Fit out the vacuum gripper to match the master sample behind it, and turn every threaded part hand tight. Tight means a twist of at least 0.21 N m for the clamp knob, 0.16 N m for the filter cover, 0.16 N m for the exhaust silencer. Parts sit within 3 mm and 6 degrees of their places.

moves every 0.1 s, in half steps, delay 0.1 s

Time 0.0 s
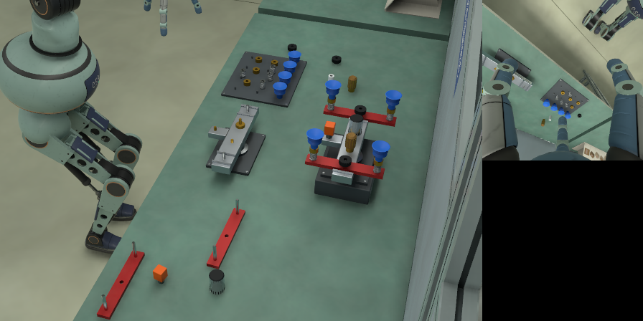C542 R453731659500600500512500599142t500418647i571541647m429541647e386665715

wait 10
B502499499
B506495498
B512490496
B519485493
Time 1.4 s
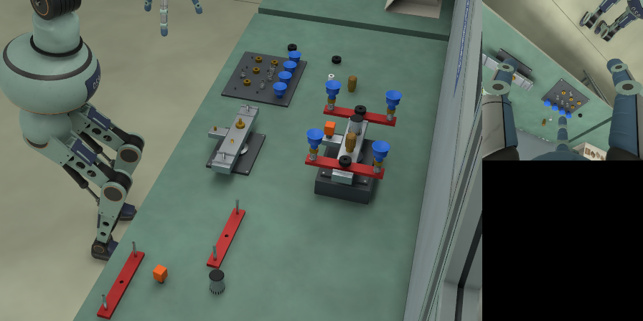C542 R454730656500600500512500599142t500418647i571541647m429541647e388665712

B525480491
B530475489
B534471487
B538468486
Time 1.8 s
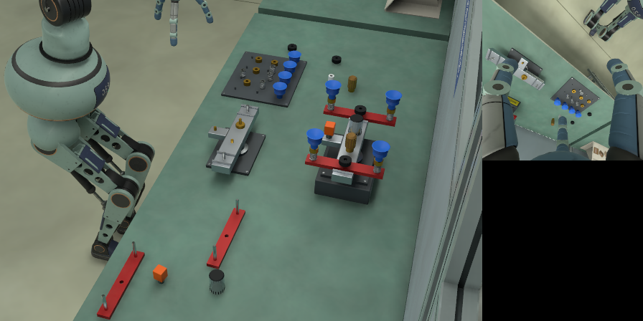C542 R462730644500600500515500599142t500418647i571541647m429541647e396665703

B540467485
B543465484
B544464484
B545463484
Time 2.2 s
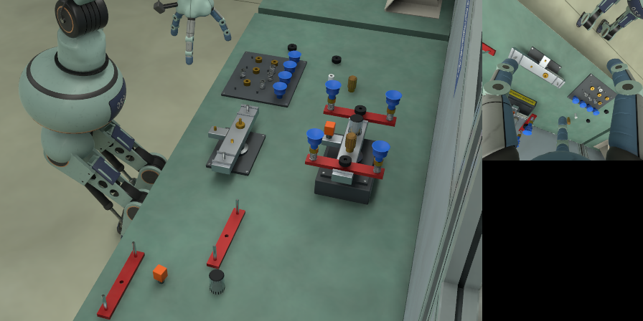C542 R476731619500600500520500598142t500418647i571541647m429541647e414665680

B545463483
B543465484
B540467485
B537469486
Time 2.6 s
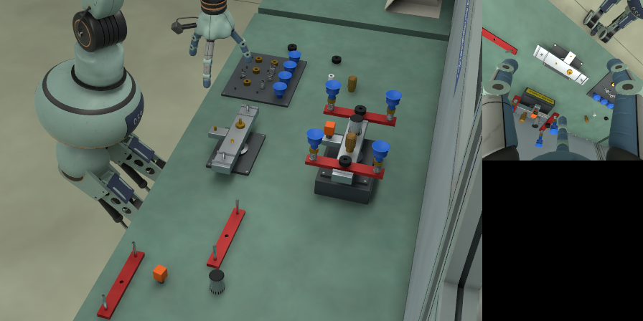C542 R487731595500600500525500597142t500418647i571541647m429541647e429665659

B533473488
B530476489
B524480491
B519484493
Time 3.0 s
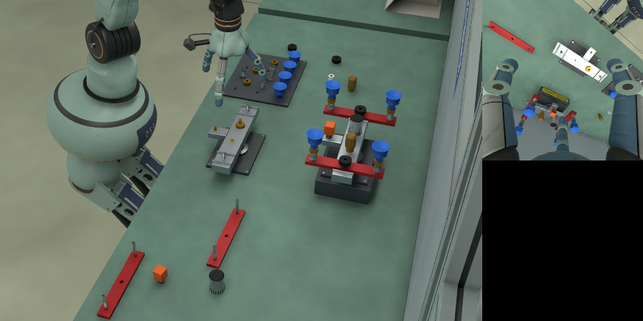C542 R495731578500600500529500596142t500418647i571541647m429541647e439665645

B513490495
B507495497
hold
hold
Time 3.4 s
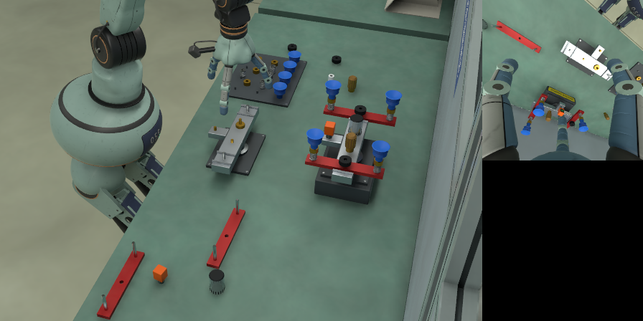C542 R497731574500600500530500596142t500418647i571541647m429541647e441665641

hold
hold
hold
R499508493500510500500t500512500i490494500m510494500
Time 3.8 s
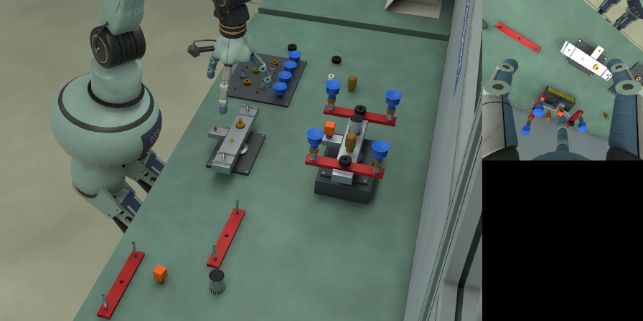C542 R496731574500600500530500596142t500418647i571541647m429541647e441665641

R498518483500522500500
R497534467500532500500t500511500i491495500m509495500
R496546455500540500500t500507499i491495499m509495499
R496558444500548500500t500506500i491495500m509495500
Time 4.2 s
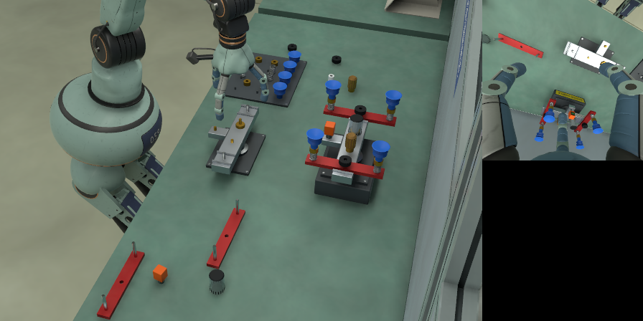C542 R496736569500600500547500588123t500431647i560535647m440535647e443666638

R495566436500552500500t500505500i491495500m509495500
R496568435500556500500t500506500i490494500m510494500
R494570434498562499500t500507500i490494500m510494500
R493570435498562499500t500508500i490494500m510494500
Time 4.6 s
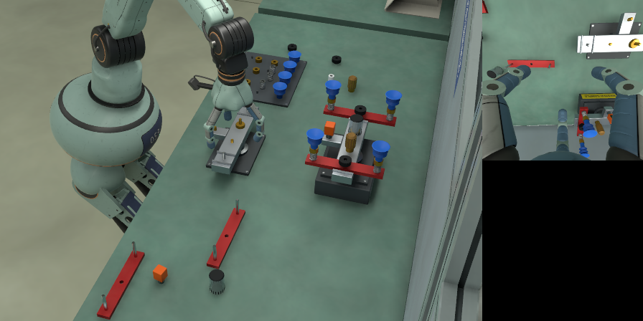C542 R495752553500600501582500557097t500439647i547527647m453527647e449673624

R493572435497562501500t500508500i490494499m510494499
R495570436497560501500t500508500i490494495m510494495
R493572435498560499500t500508500i490494491m510494491
R493572435500558500500t500508500i495497494m505497494
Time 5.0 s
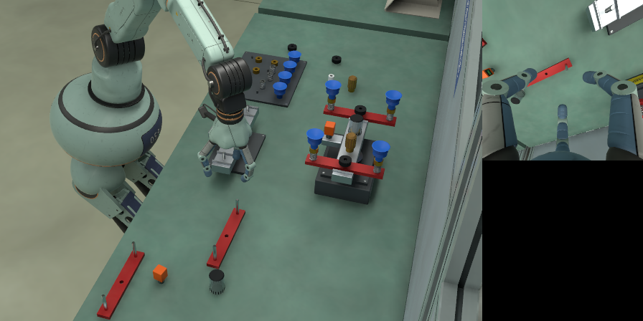C542 R494766540499600500598500518074t500448647i536521644m464521644e452679615

R492570437500554500500t500511494i496498494m504498494
R495564445498546499500t500512491i497499495m503499495
R498556456498538499500t500510490
R498540470498530499500
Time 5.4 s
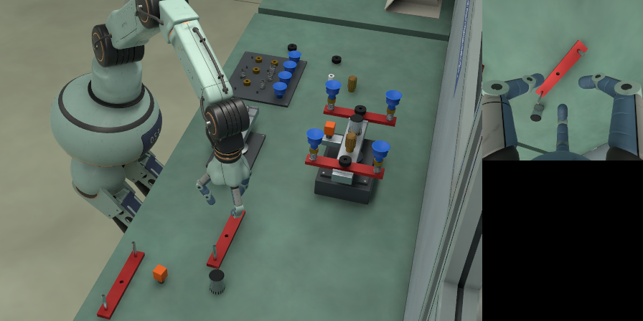C542 R493783526500600501597501476054t500463639i530517635m470517635e456693600

R498526483498520499500t500503497
R499516493498510499500t500502500i498499499m502499499
R501510498t500503502i493496497m507496497
Rt500499500i500500501m500500501
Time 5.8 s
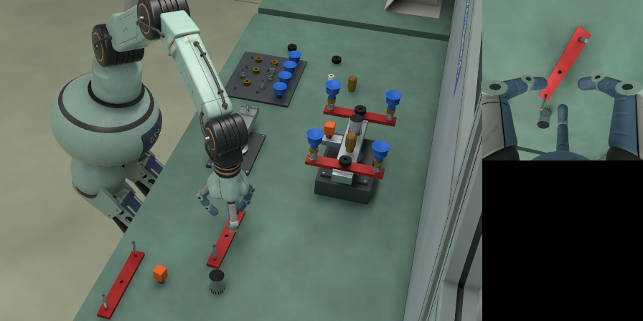C542 R493787524500600501594500467051t500466636i529517634m471517634e456696597

R500502500t500500498i502501501m498501501
hold
hold
R499512502
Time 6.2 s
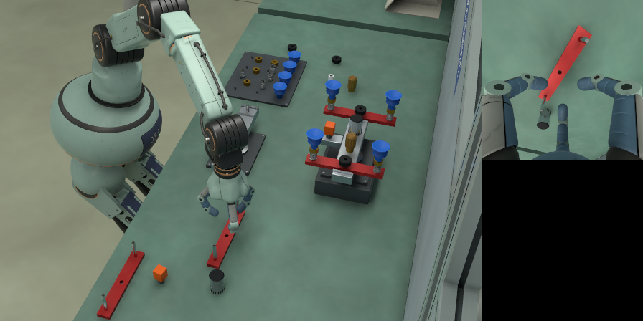C542 R493787524500600500594500467051t500466635i529517635m471517635e456696597

R499526502
R500540500
R501550498
R501556498
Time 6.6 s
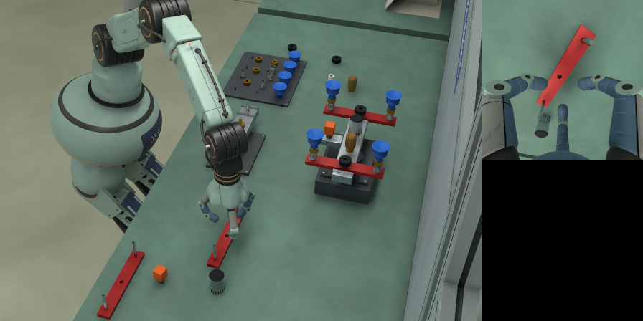C542 R493795524500600500594500467051t500466635i529517635m471517635e457699596

R500556500
R500544500
R500526500
R500514500
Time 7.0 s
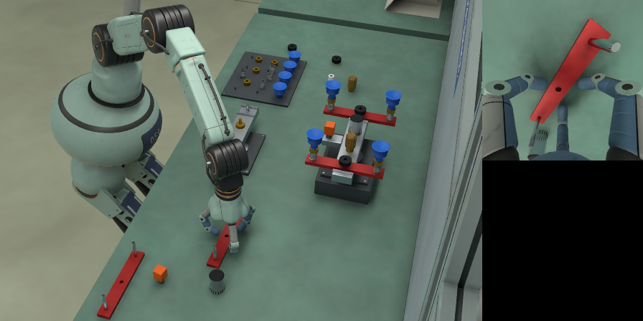C542 R493805524500600500594500467051t500466635i529517635m471517635e459703593

R500506500
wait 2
R500504500t500505498i496497498m504497498
hold
R500504500
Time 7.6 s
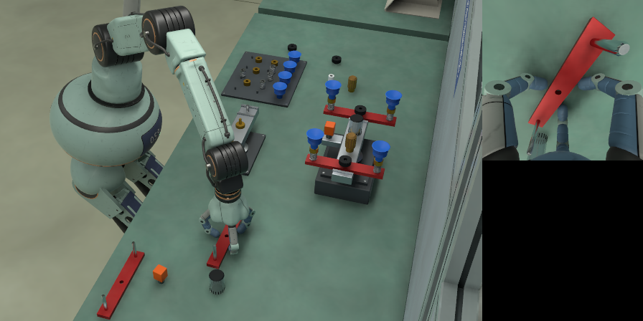C542 R493806524500600500594500467050t500467634i529517634m471517634e459703593

R500504500i496498499m505497499
Rt500496502i495497500
R500504500m501500500
Rt500497501i496497500m499501500
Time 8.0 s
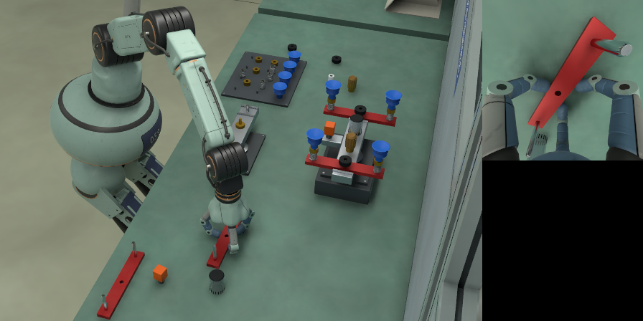C542 R493806524500600500594500467041t500470633i524514633m476514633e459703593

R497506501i495497500m498501500
hold
Ri496497500
Rt500501500i499499499m502498499
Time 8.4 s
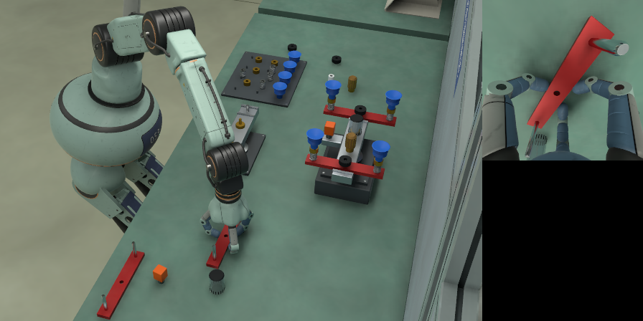C542 R493806524500600500594500467039t500469633i519512633m475515632e459703593

Rt500503499i497497498m505497498
Rt500504498i496496496m507496497
Rt500504499i496496497m505497498
R501500498t500504499i496496498
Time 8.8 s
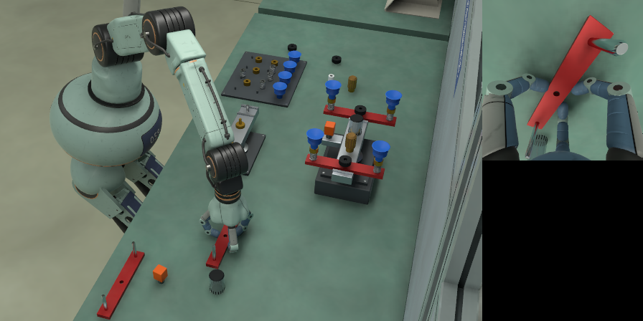C542 R492807524500600500594500467034t500470632i518512631m480512631e459703593

R501494498
R500490500
R500486500
R500480500
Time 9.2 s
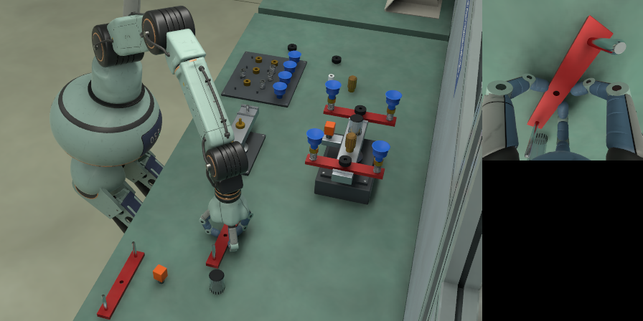C542 R493805524500600500594500467033t500469632i517512632m481512631e459703593

R500474500t500505498i498495498m500498500
R499464502499496502500
R499454506499492502500
R502444517500486500500
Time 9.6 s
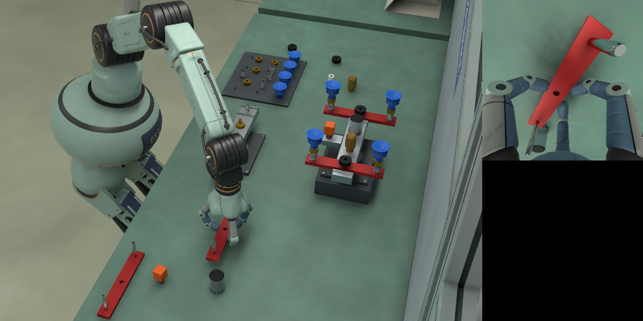C542 R493797524500600500595500470033t500470633i517512632m480512631e458699596

R505440530502480501500
R508438549502474501500i499494498m500497499
R510440568500470500500
R511448582500466500500
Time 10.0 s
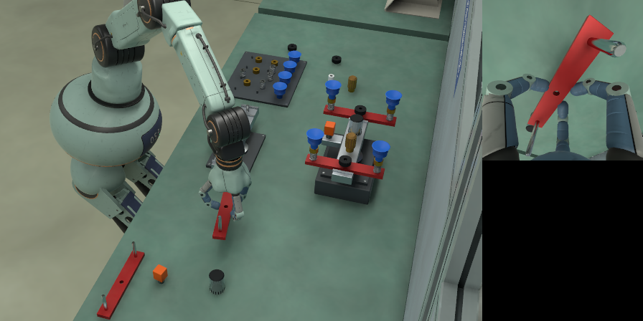C542 R494786533500600500599500486033t500469633i517511632m480512631e456691602

R511456591502464501500
R514464595502462501500
R514470595502460501500
R514476595502458501500
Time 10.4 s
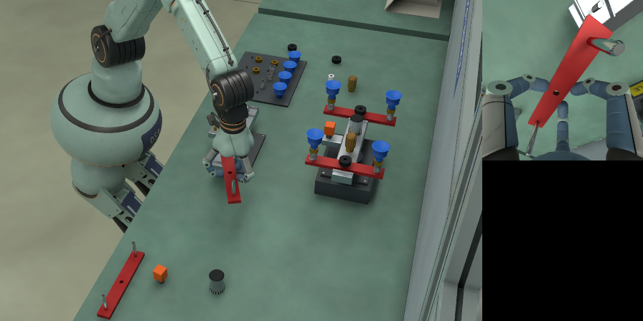C542 R496776555500600499598500518033t500469633i517511632m480512631e453676621

R514480595502456501500
R513484597502456501500
R513488600502456501500i500495499m499497500
R514490598502456501500
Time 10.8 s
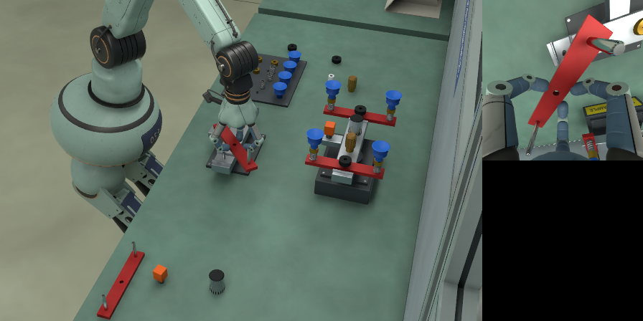C542 R499773577500600499587501550033t500469633i517511632m480512631e448669635

R514494598502456501500
R513496600502458501500
R513498600503460499500
R514502598503460499500
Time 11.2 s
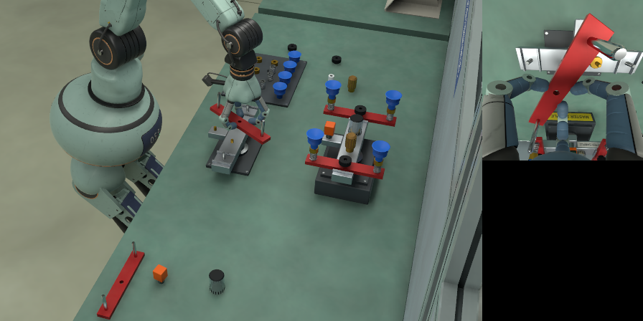C542 R501772599500600499566501575034t500469633i518511632m480512632e443664645

R514504591502464501500
R507502556502480501500
R501502519
R500500500
